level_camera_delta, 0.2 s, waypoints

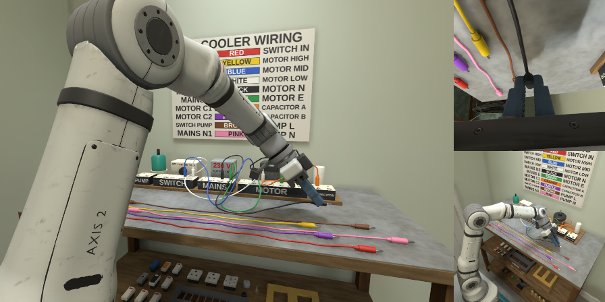R 226 194 539, 63 76 -12, 23 -4 97, 10. Camera 248, 0 14 99, 100 0 0

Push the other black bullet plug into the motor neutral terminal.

R500457509516500496490
